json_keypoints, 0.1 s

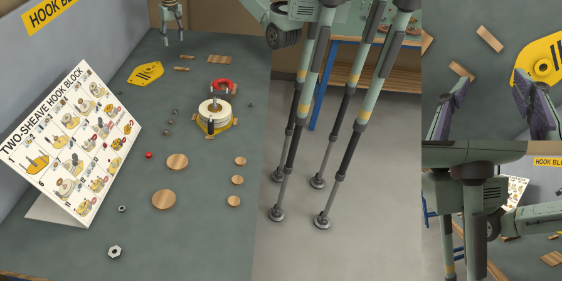R 695 -19 970, 0 0 -100, 75 66 0, 64. Base. Camera 300 1260 1603, 13 -72 -68, -99 -17 0
{"arm": {"points": [695.1, -19.5, 1090.1, 664.1, -47.1, 969.9, 726.9, 8.7, 970.3]}, "base": [0.0, 0.0, 0.000]}

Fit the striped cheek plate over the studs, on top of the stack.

{"arm": {"points": [725.4, 4.1, 1071.7, 699.8, -28.7, 951.6, 751.7, 37.4, 951.9]}, "base": [0.1, -0.3, 0.000]}
